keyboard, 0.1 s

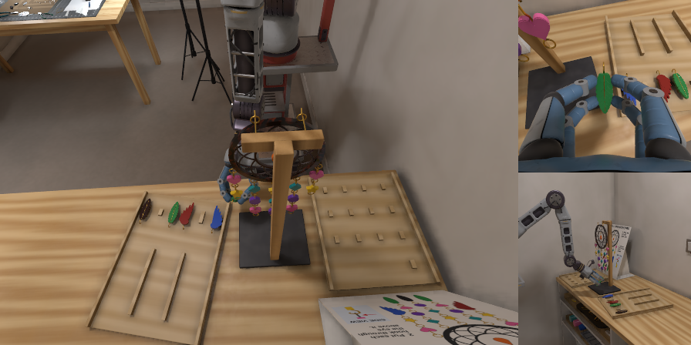R -79 640 346, -16 64 -75, -98 0 22, 18, tips 18 -17 146, 18 17 146, -18 16 146, -18 -17 146. Base. Camera 1551, -2 83 56, 100 2 0

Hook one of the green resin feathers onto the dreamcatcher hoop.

> d10 k3 q1 x15
